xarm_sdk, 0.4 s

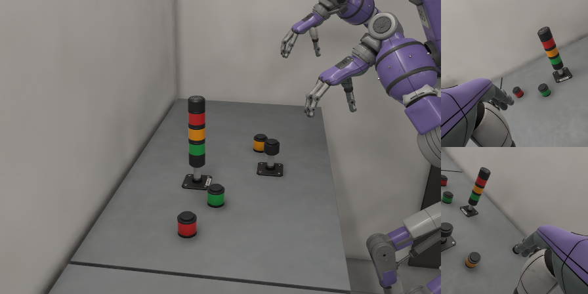R 434 -384 324, 1 0 -100, 100 0 1, 96, tips 15 -12 123, 21 106 124, 4 106 125, -13 107 122. L 528 104 310, 0 0 -100, -100 0 0, 96, tips 15 12 123, 21 -106 124, 4 -106 125, -13 -107 122. Base. Camera 999 1121 718, -17 -89 -43, -98 18 1
right.set_servo_cartesian([433.6, -383.7, 323.6, 179.7, 0.1, 90.0])
right.set_gripper_position(850)
right.move_thumb(15.0, -11.9, 123.1)
right.move_index(21.1, 105.6, 124.2)
right.move_middle(4.0, 106.2, 125.3)
right.move_ring(-12.5, 106.7, 121.6)
left.set_servo_cartesian([527.6, 103.9, 309.6, -179.7, -0.1, -90.0])
left.set_gripper_position(850)
left.move_thumb(15.0, 12.0, 123.1)
left.move_index(21.1, -105.7, 124.2)
left.move_middle(4.0, -106.2, 125.3)
left.move_ring(-12.5, -106.9, 121.5)
base.move(0.0, 0.0, 0.0)

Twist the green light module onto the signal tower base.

right.set_servo_cartesian([438.5, -384.6, 321.3, 180.0, 0.0, 90.0])
left.set_servo_cartesian([532.4, 102.8, 307.4, -180.0, 0.0, -90.0])
base.move(85.1, -13.7, -9.6)
